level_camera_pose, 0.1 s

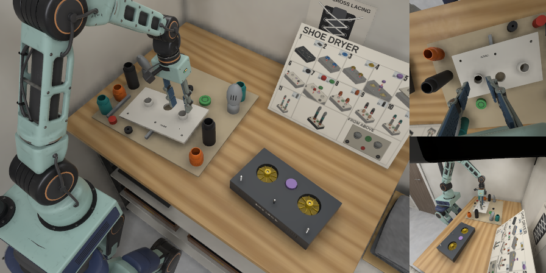R -109 848 758, 8 100 -5, -86 9 50, 48. Base. Camera 1746, -3 81 59, 100 4 0
R473712439508600495414509550048 B500500500

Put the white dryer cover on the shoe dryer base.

hold
